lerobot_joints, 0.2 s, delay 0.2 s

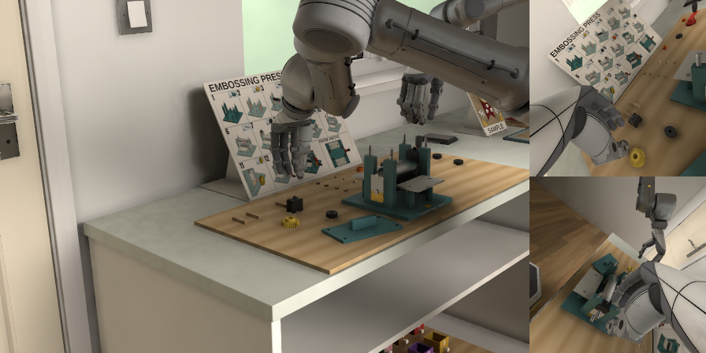R joints 111 65 -96 116 130 -45 -30, 557 -93 950, 0 -3 -100, 4 100 -3, 30, tips 15 28 134, 25 74 135, 6 74 135, -11 73 131. L joints 111 74 -122 120 69 -30 55, 644 240 885, -2 -1 -100, -90 44 1, 25, tips 16 -32 133, 24 -71 135, 7 -75 135, -12 -75 131. Torso joints 555. Base. Camera -283 1229 1281, 69 -67 -29, -70 -71 -3
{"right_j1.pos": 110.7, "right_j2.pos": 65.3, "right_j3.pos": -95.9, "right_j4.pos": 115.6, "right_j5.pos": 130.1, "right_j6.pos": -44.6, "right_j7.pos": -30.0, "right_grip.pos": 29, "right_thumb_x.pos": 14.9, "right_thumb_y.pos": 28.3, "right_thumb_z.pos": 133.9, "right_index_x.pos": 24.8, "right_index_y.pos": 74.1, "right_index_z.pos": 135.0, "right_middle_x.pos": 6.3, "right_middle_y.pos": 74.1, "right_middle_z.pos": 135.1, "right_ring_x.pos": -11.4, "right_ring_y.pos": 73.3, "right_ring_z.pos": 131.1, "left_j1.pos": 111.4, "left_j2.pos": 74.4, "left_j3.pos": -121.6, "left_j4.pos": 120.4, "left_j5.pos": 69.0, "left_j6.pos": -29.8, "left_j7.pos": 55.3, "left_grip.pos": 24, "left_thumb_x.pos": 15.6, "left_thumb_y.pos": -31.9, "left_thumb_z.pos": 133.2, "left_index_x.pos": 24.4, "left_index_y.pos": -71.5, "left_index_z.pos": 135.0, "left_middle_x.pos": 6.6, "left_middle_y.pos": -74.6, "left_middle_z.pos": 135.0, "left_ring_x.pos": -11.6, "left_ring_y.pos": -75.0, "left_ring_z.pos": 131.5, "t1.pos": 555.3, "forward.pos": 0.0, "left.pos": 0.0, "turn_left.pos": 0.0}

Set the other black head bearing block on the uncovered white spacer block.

{"right_j1.pos": 113.2, "right_j2.pos": 79.2, "right_j3.pos": -102.9, "right_j4.pos": 119.9, "right_j5.pos": 126.0, "right_j6.pos": -42.4, "right_j7.pos": -22.4, "right_grip.pos": 29, "right_thumb_x.pos": 14.8, "right_thumb_y.pos": 27.8, "right_thumb_z.pos": 133.9, "right_index_x.pos": 24.7, "right_index_y.pos": 73.8, "right_index_z.pos": 134.7, "right_middle_x.pos": 6.3, "right_middle_y.pos": 74.1, "right_middle_z.pos": 135.0, "right_ring_x.pos": -11.4, "right_ring_y.pos": 74.9, "right_ring_z.pos": 131.3, "left_j1.pos": 103.5, "left_j2.pos": 67.0, "left_j3.pos": -117.0, "left_j4.pos": 115.7, "left_j5.pos": 54.4, "left_j6.pos": -39.9, "left_j7.pos": 82.1, "left_grip.pos": 30, "left_thumb_x.pos": 14.6, "left_thumb_y.pos": -26.5, "left_thumb_z.pos": 134.9, "left_index_x.pos": 24.7, "left_index_y.pos": -75.3, "left_index_z.pos": 135.5, "left_middle_x.pos": 6.6, "left_middle_y.pos": -74.2, "left_middle_z.pos": 135.3, "left_ring_x.pos": -11.7, "left_ring_y.pos": -75.4, "left_ring_z.pos": 131.3, "t1.pos": 555.2, "forward.pos": 0.0, "left.pos": 0.0, "turn_left.pos": 0.0}
